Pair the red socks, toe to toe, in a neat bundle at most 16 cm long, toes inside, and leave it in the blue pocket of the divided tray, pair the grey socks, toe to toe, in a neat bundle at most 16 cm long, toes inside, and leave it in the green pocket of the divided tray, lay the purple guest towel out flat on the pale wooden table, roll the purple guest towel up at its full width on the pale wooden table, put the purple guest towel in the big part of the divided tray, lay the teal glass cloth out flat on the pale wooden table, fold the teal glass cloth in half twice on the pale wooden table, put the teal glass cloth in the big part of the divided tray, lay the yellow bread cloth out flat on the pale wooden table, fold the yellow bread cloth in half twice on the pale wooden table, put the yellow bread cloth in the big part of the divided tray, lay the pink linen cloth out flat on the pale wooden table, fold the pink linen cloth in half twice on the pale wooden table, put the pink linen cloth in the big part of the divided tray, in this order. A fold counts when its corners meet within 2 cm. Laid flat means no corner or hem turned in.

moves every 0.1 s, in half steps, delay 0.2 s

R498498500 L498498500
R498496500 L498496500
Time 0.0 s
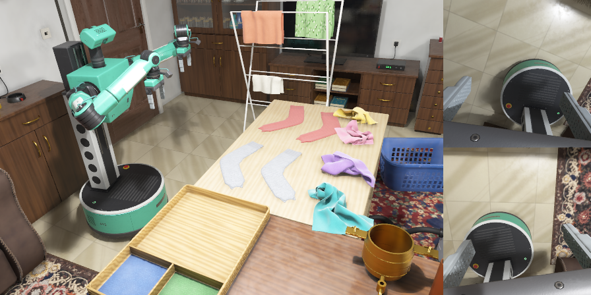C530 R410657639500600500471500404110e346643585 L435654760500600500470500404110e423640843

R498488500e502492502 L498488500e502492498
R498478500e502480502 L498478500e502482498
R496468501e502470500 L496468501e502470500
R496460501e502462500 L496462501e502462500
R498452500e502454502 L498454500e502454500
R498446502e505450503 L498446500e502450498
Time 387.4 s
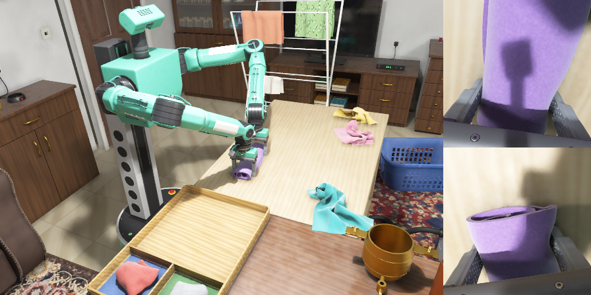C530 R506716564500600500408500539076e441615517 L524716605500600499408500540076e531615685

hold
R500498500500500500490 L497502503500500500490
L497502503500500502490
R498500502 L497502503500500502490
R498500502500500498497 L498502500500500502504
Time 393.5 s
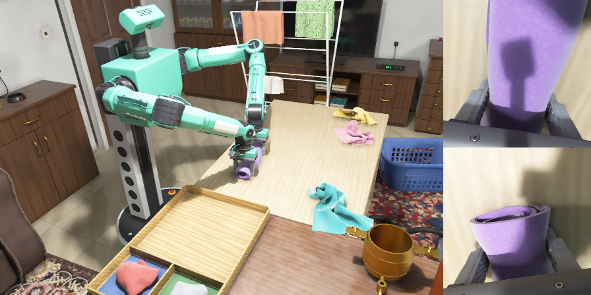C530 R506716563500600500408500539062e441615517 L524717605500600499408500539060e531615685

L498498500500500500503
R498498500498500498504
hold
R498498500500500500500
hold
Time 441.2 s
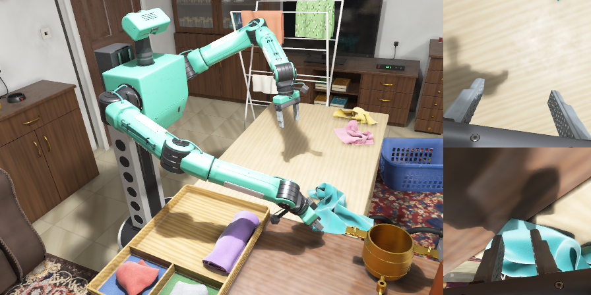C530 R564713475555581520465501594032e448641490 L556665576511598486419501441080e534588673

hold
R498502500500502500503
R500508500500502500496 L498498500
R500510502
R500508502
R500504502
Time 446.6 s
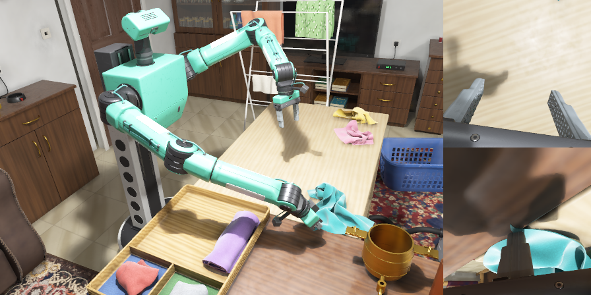C530 R565715474556581520465501594000e450644493 L556664576511598486419501441080e534588673

R483504516
R478504523
R475504528500498502500
R476506530
R476506530
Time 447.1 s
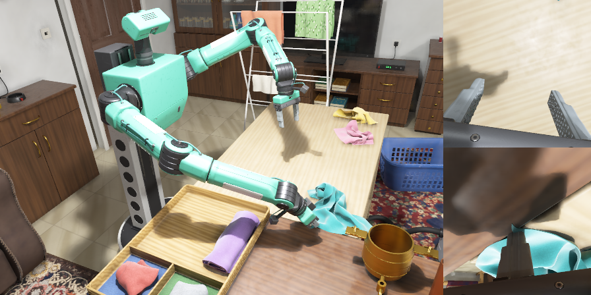C530 R562715478555581520465501594000e445641488 L556664576511598486419501441080e534588673

R476506532
R478506531
R478508533
R478508531
R478506533
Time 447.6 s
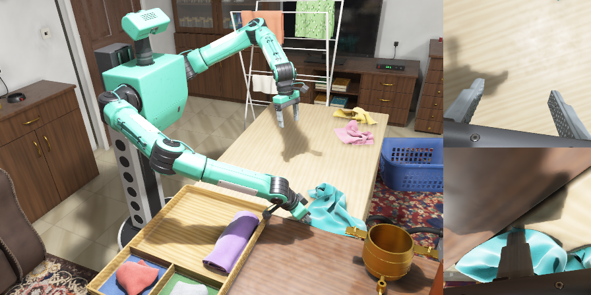C530 R557715485556581520465501594000e440637483 L556664576511598486419501441080e534588673

R478508533
R481506535
R482506530
R485506526
R489506517
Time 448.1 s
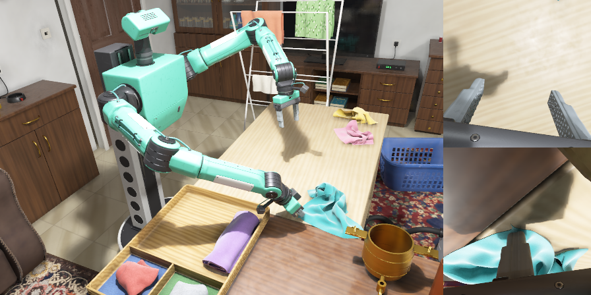C530 R553715493556581520465501594000e437633481 L556664576511598486419501441080e534588673

R494506509
hold
R495506505
hold
R498498502500500500514
R497496503500500502507
R495492503499498504500
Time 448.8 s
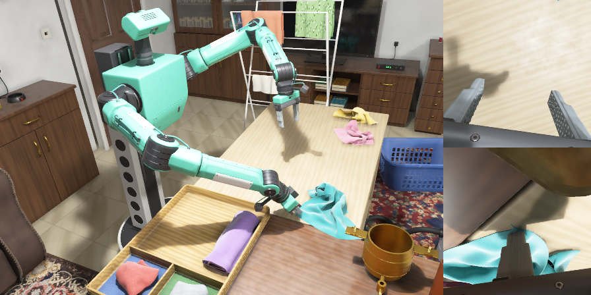C530 R552715495555581520465501594000e437632480 L556664576511598486419501441080e534588673

R493484504497496507506
R494478501494494511514
R496478501492492518500
R498482502489488525507
R500488502487486525500
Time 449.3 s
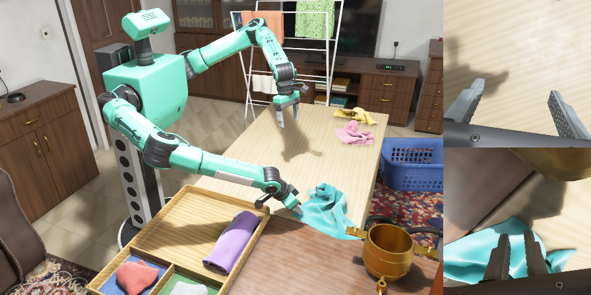C530 R551712495549585520462501592018e439628482 L556664576511598486419501441080e534588673

R500488502487486525507
R498490500487488525500
R498492502489488523504
R501494504492490518500
R500496502494494511500
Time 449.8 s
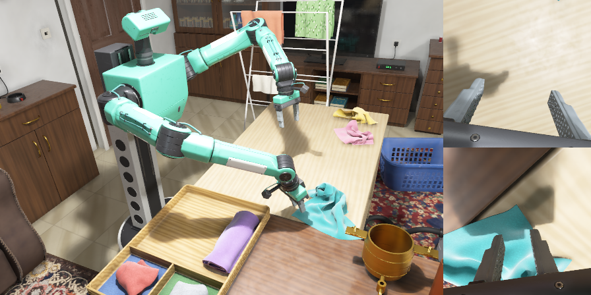C530 R552710495527595515451500587036e450625491 L557665576511598486419501441080e534588673

hold
hold
hold
hold
R498498500498506502500
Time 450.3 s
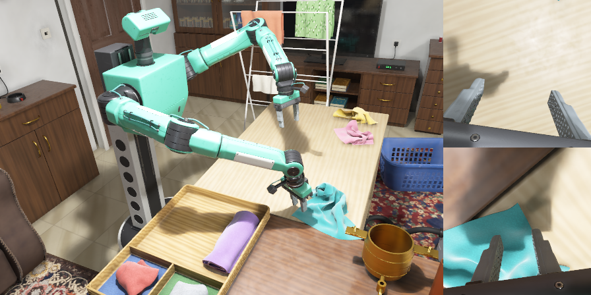C530 R552709495519597512448500585036e453625493 L556665576511598486419501441080e534588673

R498498498497514507503
R497500497496522509500
R495502495496528511495
R495504495495530513500
R495504495495530515500
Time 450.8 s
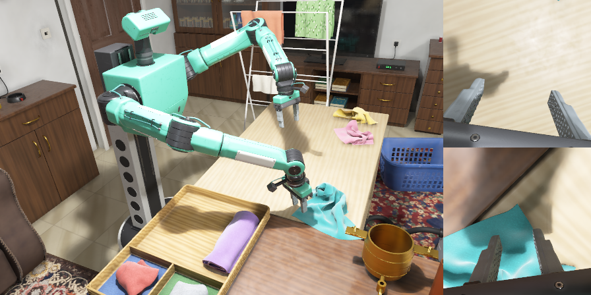C530 R552710494516598509458499591039e455625496 L557665576511598486419501441080e534588673

R495506497495530515500
R495508497495532513500
R496508499495530513500
R494508499494526511500
R496510499495516507500
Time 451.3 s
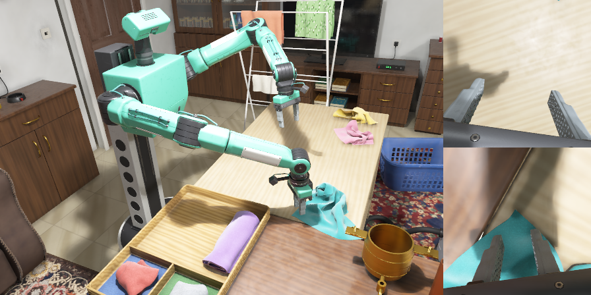C530 R551712493504600502485499599034e462627504 L557665576511598486419501441080e534588673

R496514499
R496512499
R496508501500500500500
R496504501
hold
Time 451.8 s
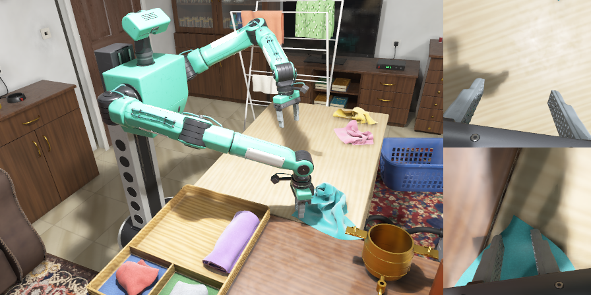C530 R551715493500600499495501600034e464630507 L557665576511598486419501441080e534588673

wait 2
R496498501
R496500501
R496504501
R496506501
R496506501
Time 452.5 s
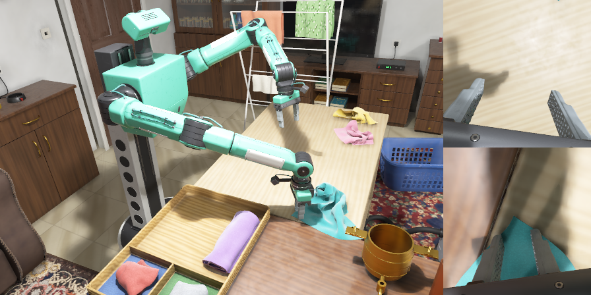C530 R551716493500600499495501600034e464631507 L557665576511598486419501441080e534588673

R496506501500500500497
R496506501500500500509
hold
R496506501500500500494
hold
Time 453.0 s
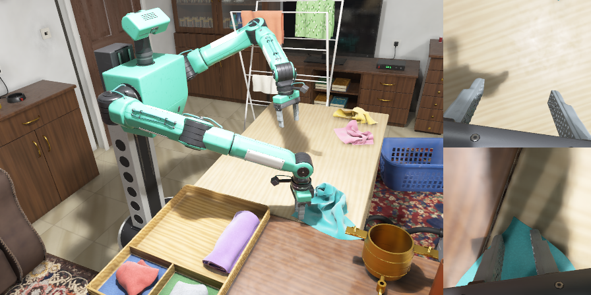C530 R551716492500600499495501600033e464632507 L556664576511598486419501441080e534588673

hold
hold
R495506503500500500497
hold
hold
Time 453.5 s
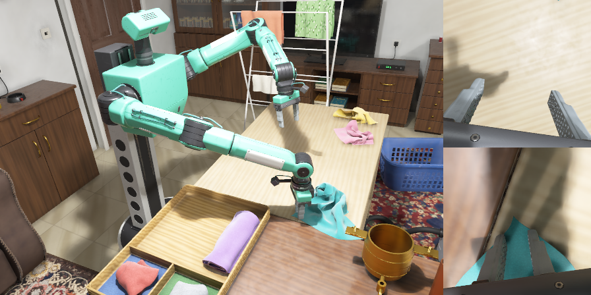C530 R551716493500600499495501600024e464632507 L556665576511598486419501441080e534588673

hold
R496504501500500502495
hold
R495506503500500500500
hold
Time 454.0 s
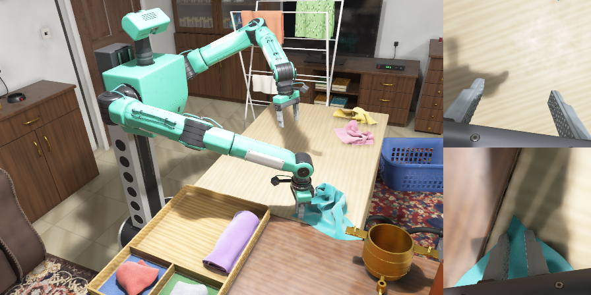C530 R551716492499600500495500600019e464632508 L556665576511598486419501441080e534588673

R494506501500500500496
hold
hold
hold
R496506501500500500496
hold
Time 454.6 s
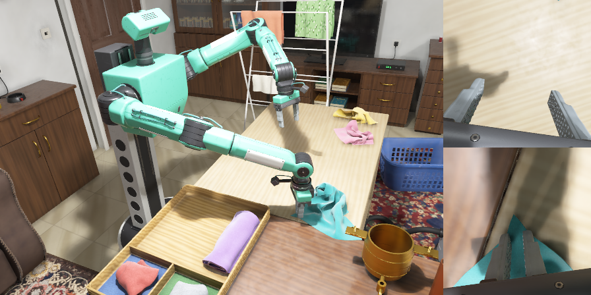C530 R551716492500600499495501600015e464632507 L557664577511598486419501441080e534588673

hold
hold
R495504503500500500497
R495506503500500500504
R494506501500500500514
R494506501500500502503
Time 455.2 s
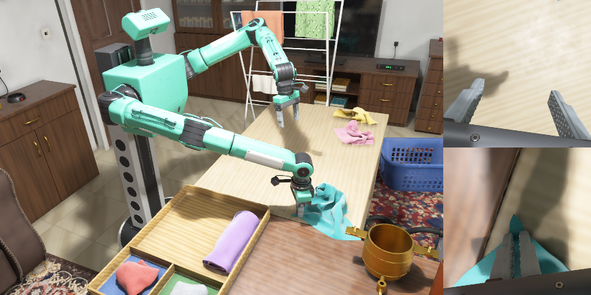C530 R551716493500600499495501600006e464632507 L557665576511598486419501441080e534588673

R496504501500500502494
R497506503
R496506501500500500504
hold
R496506501500500500495
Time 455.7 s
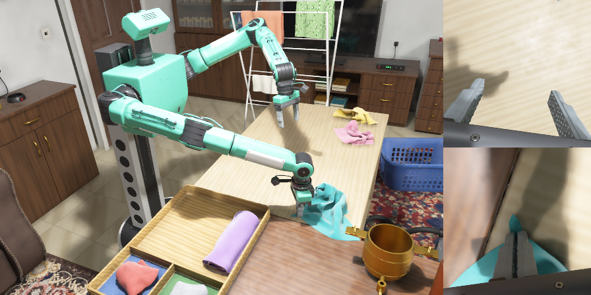C530 R551716492500600499495501600004e464632508 L556664576511598486419501441080e534588673

hold
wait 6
R494498501
R493494504
R493488504
R491478506
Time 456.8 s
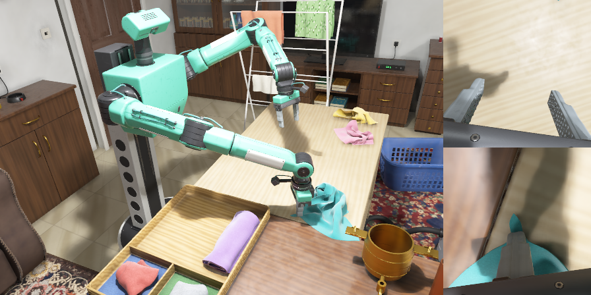C530 R551716493499600499495500600000e464631507 L557665576511598486419501441080e534588673

R491470504500500498500
R489466504499500496500
R490466508500500492500
R490462512501500485500
R488460519502500481500 L498498500
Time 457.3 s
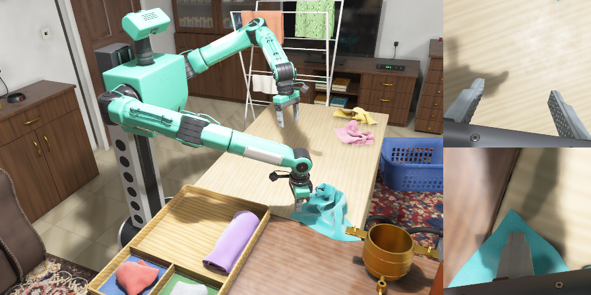C530 R550710494501600499495501600000e460624502 L557664576511598486419501441080e534588673

R487458523502500481500
R488464521503498485500
R492470518502498489500
R494482509501500494500
hold
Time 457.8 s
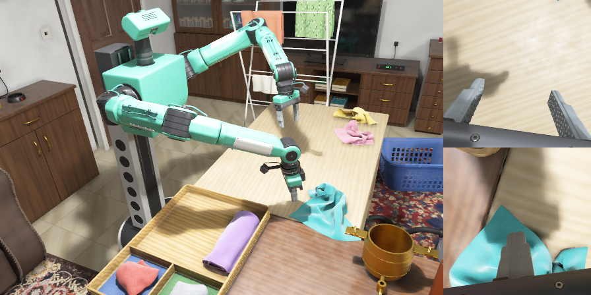C530 R547701498516599501494500600000e451613493 L556664576511598486419501441080e534588673

hold
hold
hold
R501508496500502502514
R503520487501506506531
R506532480500510508500
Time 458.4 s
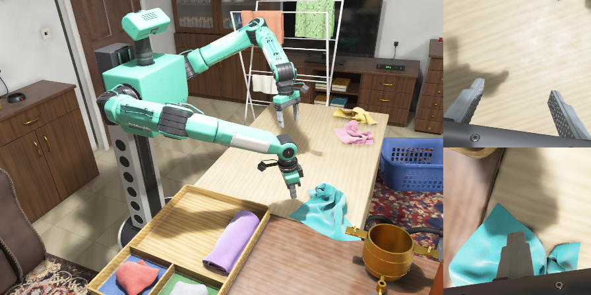C530 R547700499518598501494500600000e451613492 L557665576511598486419501441080e534588673

R509538476500512510529
R508538478498512511500
R505536487500512510500
R501528496499508506500
R498522500499504504500
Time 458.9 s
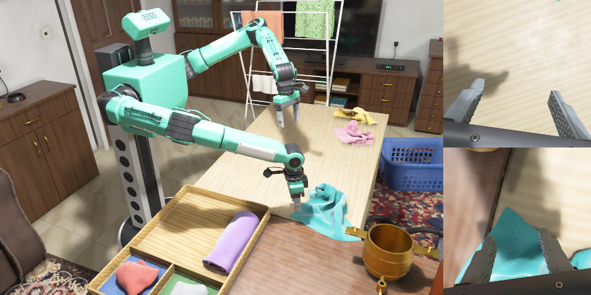C530 R549709494509600500504500600053e457622498 L557665576511598486419501441080e534588673

R496516501
R498514500500500500504
R498510498
hold
R498500500
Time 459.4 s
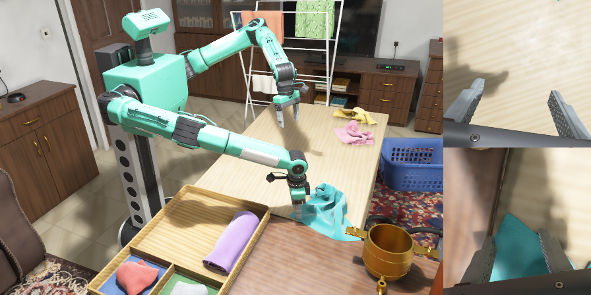C530 R550715493506600500506500600053e459627500 L557664576511598486419501441080e534588673

R498498500
hold
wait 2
R498496500500500500503
hold
R496498501500500500494
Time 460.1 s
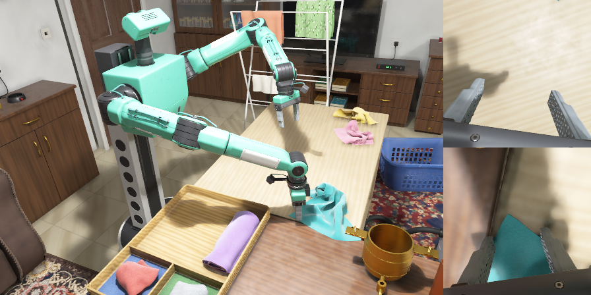C530 R550715493506600500506500600059e459627501 L557665576511598486419501441080e534588673

hold
R498500500
R498502500
R498504502
R498504500
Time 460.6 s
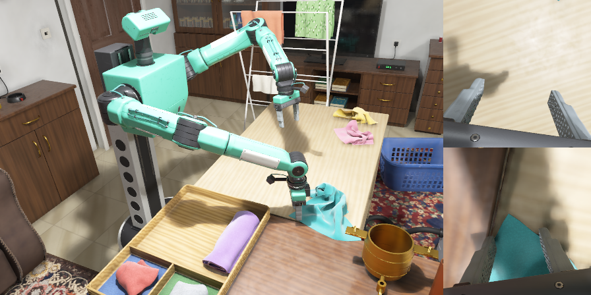C530 R550716493506600500506500600053e459627501 L557665576511598486419501441080e534588673

R498504500
R496504501
R496506501
hold
R496506501500500500493
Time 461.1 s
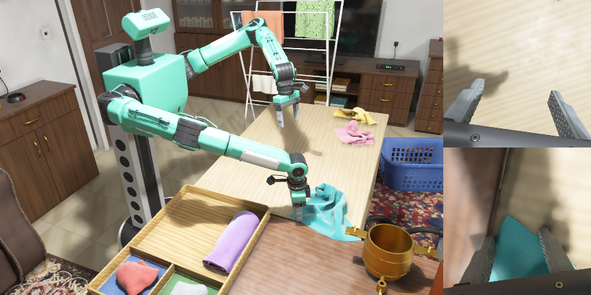C530 R550716493506600499506500600053e460628501 L557664577511598486419501441080e534588673

hold
R497506503
hold
R497506503500500500496
hold
R497504503
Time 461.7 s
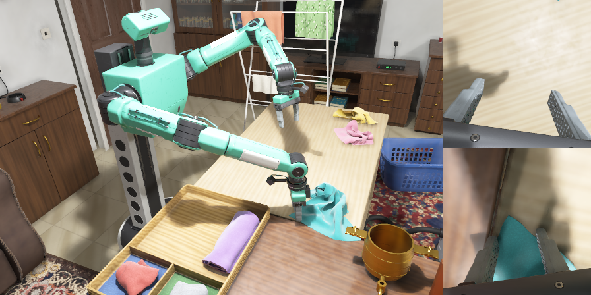C530 R550716493506600499507501600043e460628501 L557664576511598486419501441080e534588673

R497504503502500500500
R497506503502500500495
hold
hold
R497504503
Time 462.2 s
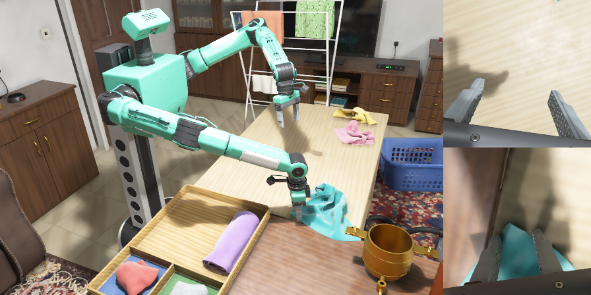C530 R550716493507600499507501600038e459628501 L557664576511598486419501441080e534588673

R497504503500500500494
R497506503
hold
hold
R497504503502500500496
hold
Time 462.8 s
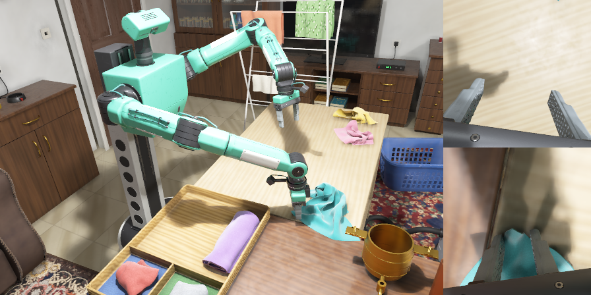C530 R550716493507600498507501600032e460628501 L557664576511598486419501441080e534588673

R497506503
hold
R497506503500500502494
R497504503
hold
R497506503
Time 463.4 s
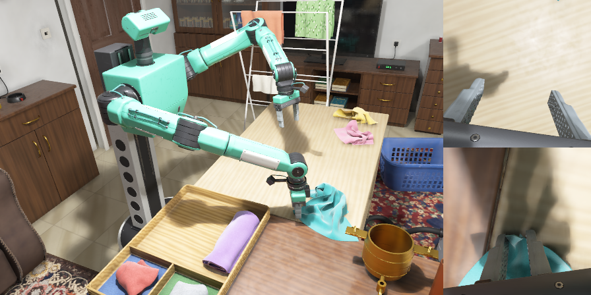C530 R550716493506600499507501600023e460628501 L557664576511598486419501441080e534588673

R497506503502500500495
hold
hold
hold
R497506503500500500495
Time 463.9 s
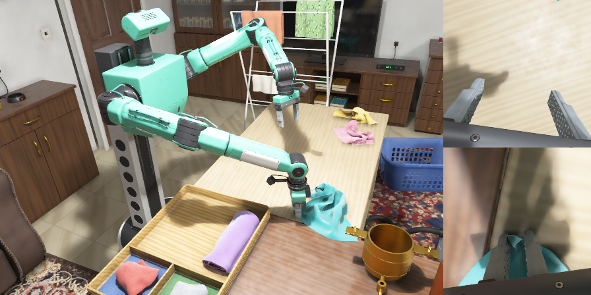C530 R550716493506600499507500600018e460628501 L557664576511598486419501441080e534588673

hold
hold
hold
R497504503500498500496
hold
R497506503
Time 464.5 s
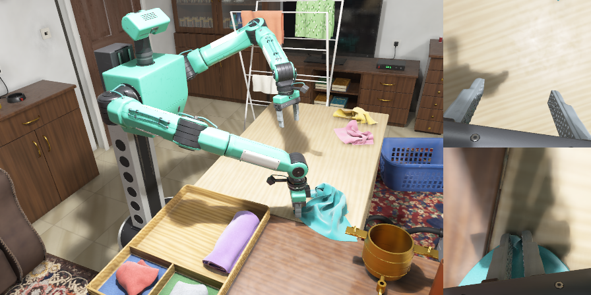C530 R550716493506600499507501600009e460628501 L557664576511598486419501441080e534588673

hold
R497506503502500500497
hold
R495506503500500500505
R495506503500500500500
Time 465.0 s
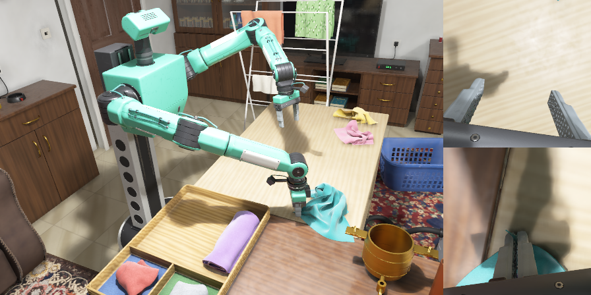C530 R550716493507600499507500600003e460628501 L557664576511598486419501441080e534588673

R497506503500500500495
hold
hold
R497504503
hold
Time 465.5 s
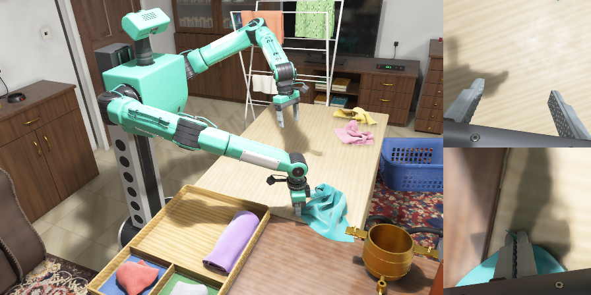C530 R550716493507600499507501600002e460628501 L557664576511598486419501441080e534588673

R496506501
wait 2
R497494503502498498500 L497498507498500500503
R497478503501496494500 L497498513496502499496
R497456505499496488500 L494494520493504495500
R498438509501494485500 L491492524491506494497
R496434511501492484500 L487492525491508494500
R495436513501492484500 L487494525491508494497
